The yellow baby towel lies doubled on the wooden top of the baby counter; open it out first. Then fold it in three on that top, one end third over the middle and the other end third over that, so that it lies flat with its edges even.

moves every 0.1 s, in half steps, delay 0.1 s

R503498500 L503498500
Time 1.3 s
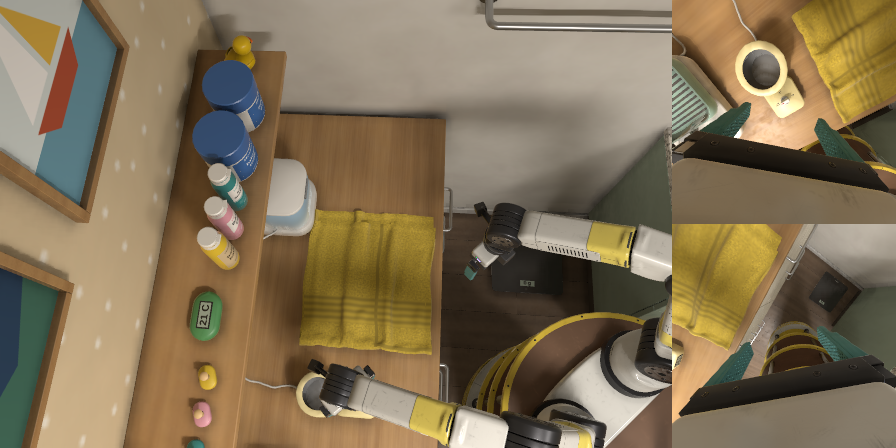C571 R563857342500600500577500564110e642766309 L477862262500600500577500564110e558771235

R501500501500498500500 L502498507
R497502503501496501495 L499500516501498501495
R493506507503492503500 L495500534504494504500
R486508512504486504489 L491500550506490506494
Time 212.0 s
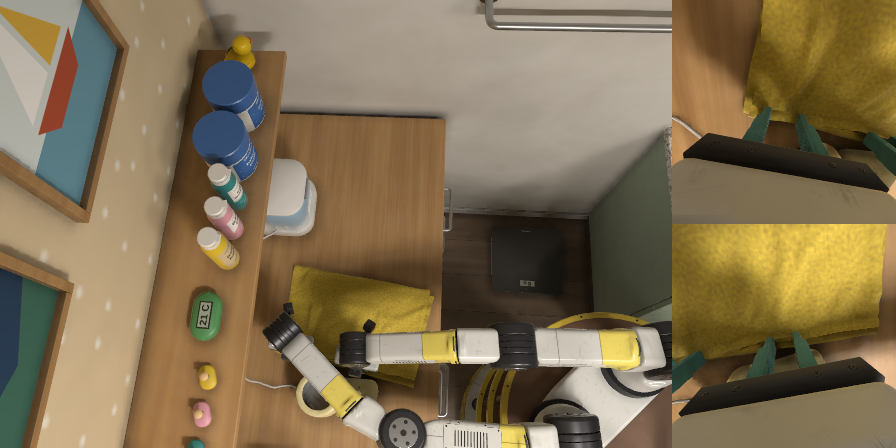C571 R480907283500600496598500480031e569829285 L438907293499600495598500481044e506845239

R516450504 L509452505
R523454508500500500509 L511456508500500500507
R531460511 L516460512
R536466515500500500516 L519464515500500500505
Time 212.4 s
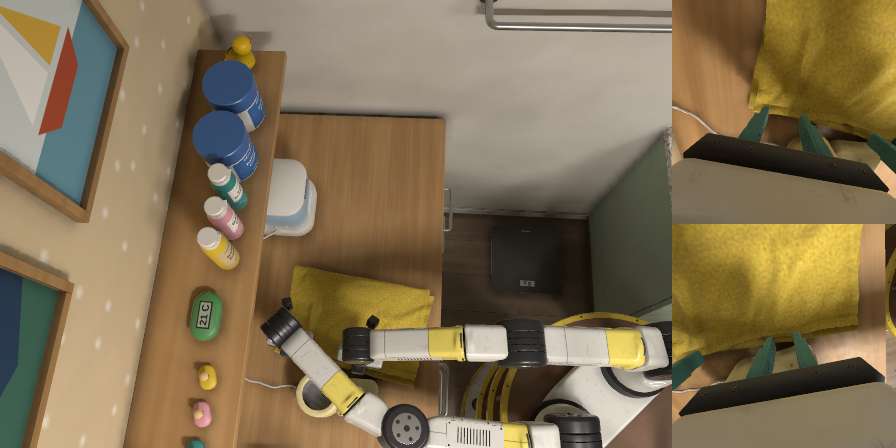C571 R483897284499600496598500480034e572822285 L439898294499600495598500481051e507840242

R539470518 L520468519
R540474519500500500509 L523474522500500500506
R541476520 L527478524
R541480523500500500508 L527480524500500500506e502500513
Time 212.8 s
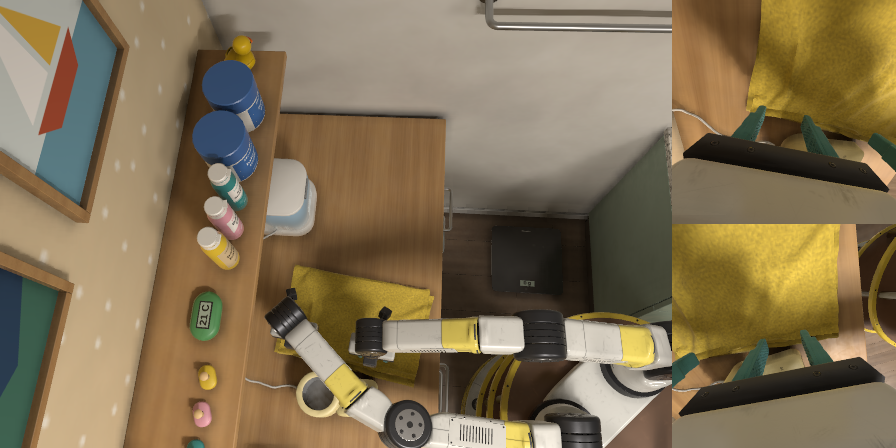C571 R491891288499600496598500480056e578808287 L443892299500600495598499481062e508836244

R544484523 L526482525
R546486522500500500509 L526486525500500500506
R546488522 L527488526
R543492522500502500504 L527492526500500500503
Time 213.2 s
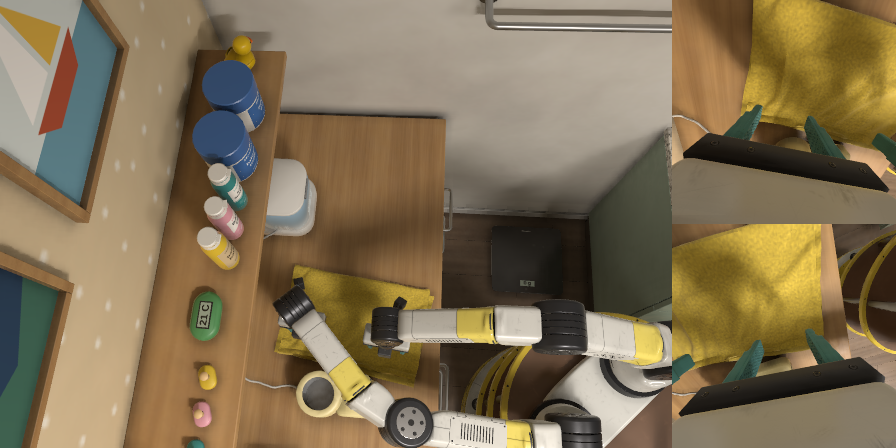C571 R500888294499600496598500480073e586798290 L448888305499600494598499481074e509834245

R534496519 L523494519
R524498512 L516496512
R514498505 L509496505
hold
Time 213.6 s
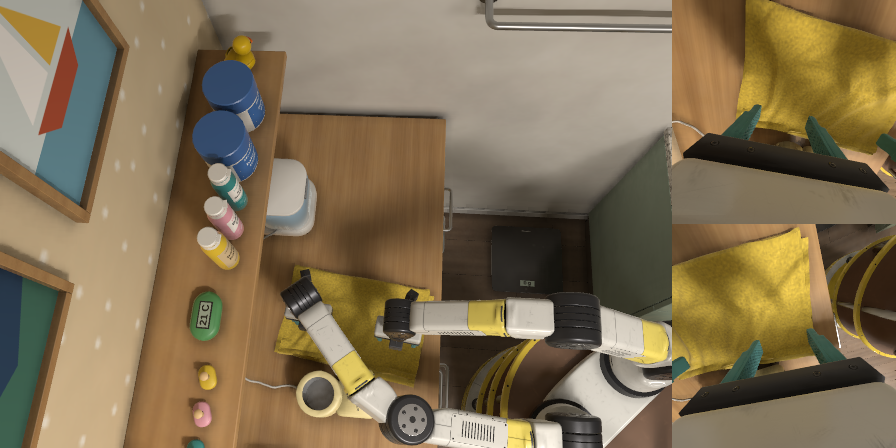C571 R506888297499600496598500479077e591792292 L452888309499600494598499481077e509833247

L504498499
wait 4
R501498499
hold
hold
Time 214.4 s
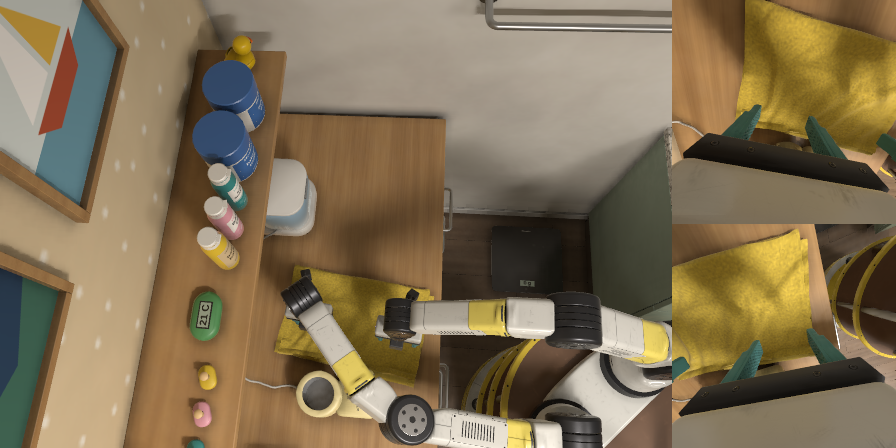C571 R506887297499600496598500479077e591792292 L452888309500600494598499481077e509833247

hold
R511490503500500500505 L507486496501502501505
R520480508501502501516 L513472490501502501516
R531466514501504501500 L521454484500504500500
R541456518501504499527 L527442481500506500527e510460481
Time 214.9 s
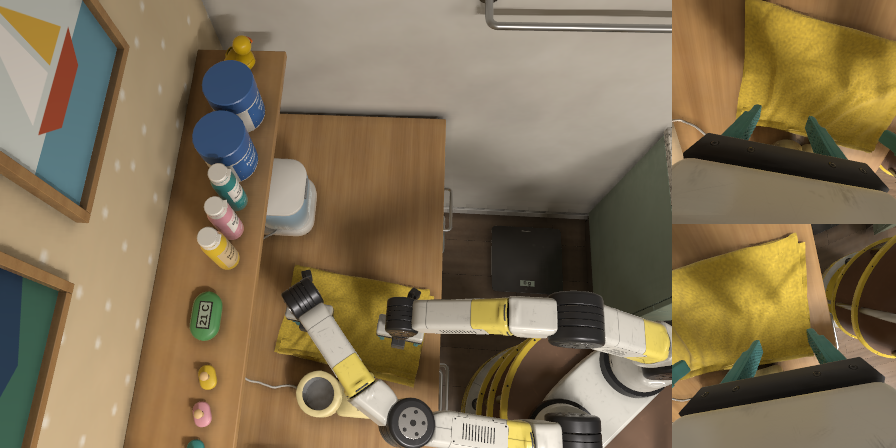C571 R508885298499600496598500479077e593790292 L453885308499600495598500480077e510831244

R549452525501506499500 L531436474501506499500
R550454529501508499521 L532438470501506499508e518448470
R553456532501508499500 L533444468501508499500
R556458531501508499500 L536448468503508500500
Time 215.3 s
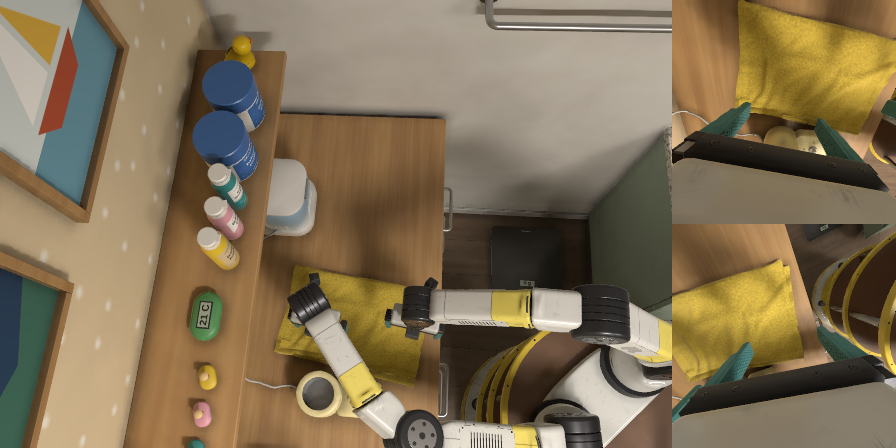C571 R517876304499600497597500474110e602782294 L458872303499600496597500475110e513821237

R557464533501508499500 L537456464503508500500e522456457
R559470537500508500500 L539464462501508499500
R560470541500508500500 L539468462501508499500
R560470541501508499500 L537470461501508499500
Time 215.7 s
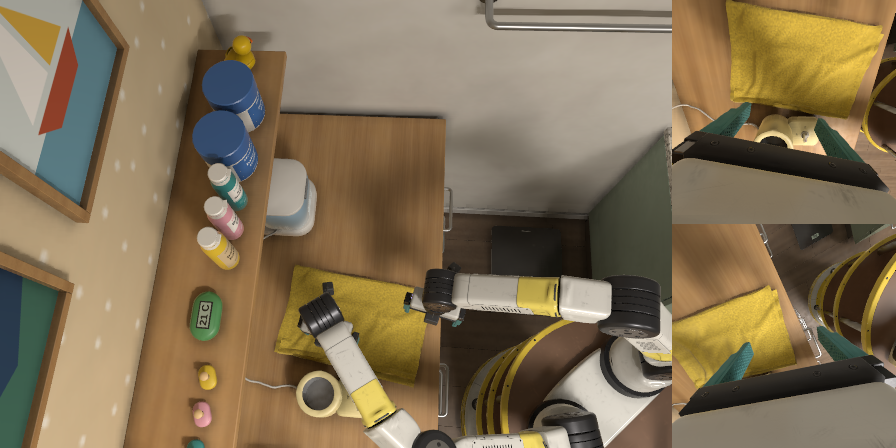C571 R529868311499600498595500468110e613774296 L466863295499600497595500469110e518810227

R559472540501508499500 L536472460501508499500
R557476544501510499500 L537474461501508499500
R557478547501510499500 L539478460501510499500
R557480547500508500500 L539480460500510500500
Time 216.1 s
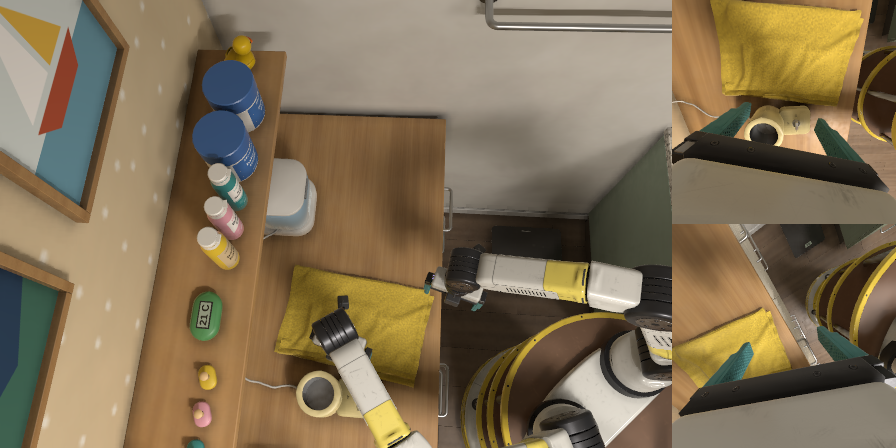C571 R541862321499600499592500462110e624769299 L474857287499600498593500463110e523805216

R559482548500508500500 L540482458501508499500e520490459
R559484551501508499500 L540484458501508499500
R555486550501508499500 L536490460500508497500
R552490550500508500500 L533492463500508497500
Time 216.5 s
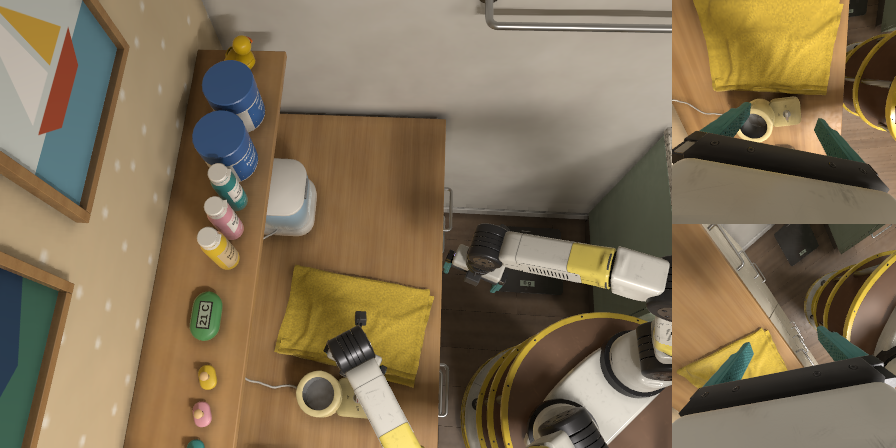C571 R554858332499600499590500456110e633766301 L482853278499600499590500457110e530801205

R539496537500506500500 L526496470500506500500
R527498524501504499500 L519498480500504500500
R516500510501502499500 L511500491
hold
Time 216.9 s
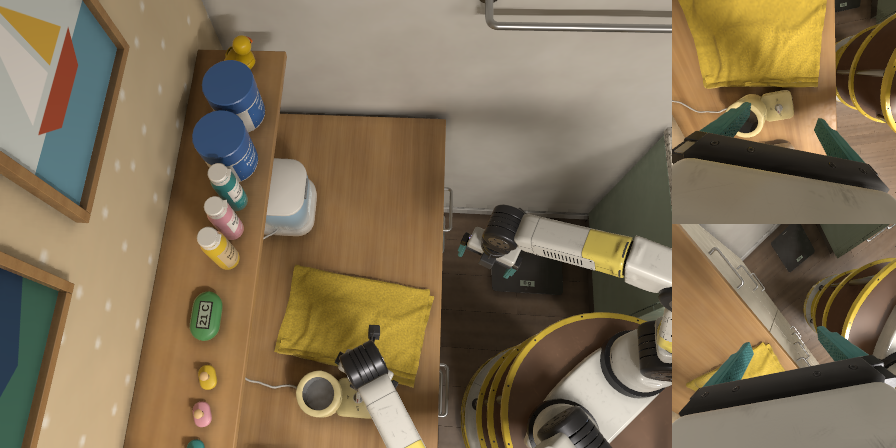C571 R562857341500600499588500452110e638765303 L488852271500600500588500452110e534799198

R503498500
hold
hold
hold
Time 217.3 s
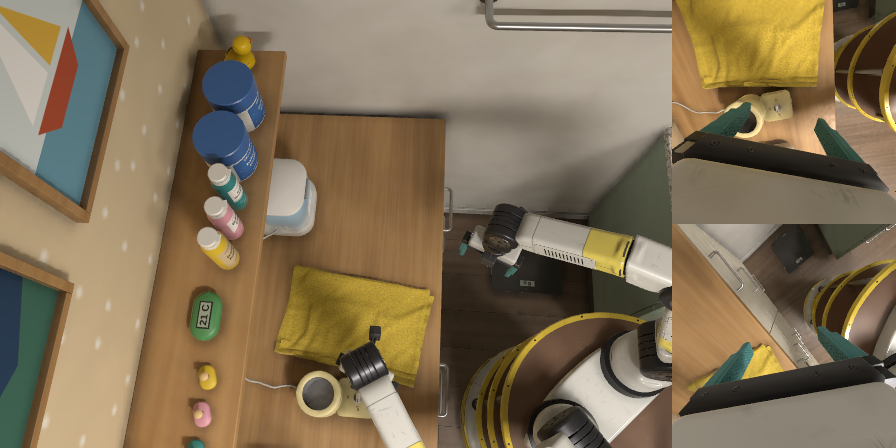C571 R562857341500600500588500452110e639765303 L488853271500600499588500452110e534799198

hold
hold
hold
hold
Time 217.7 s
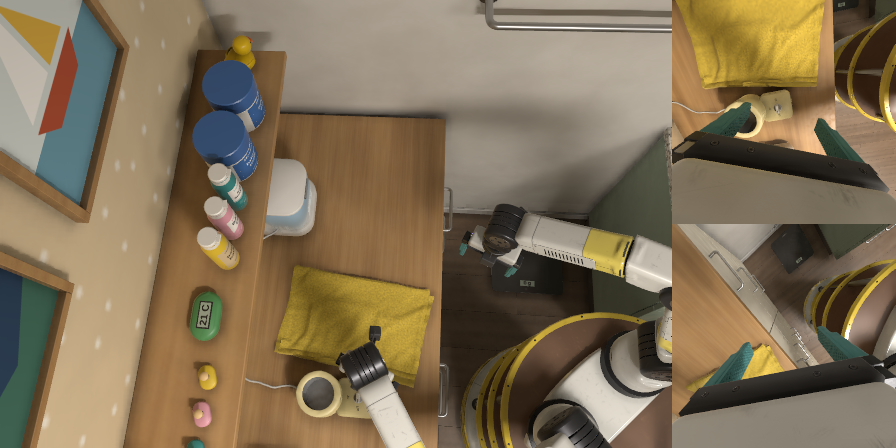C571 R562857341500600500588500452110e639765303 L488853271500600499588500452110e534799198

done
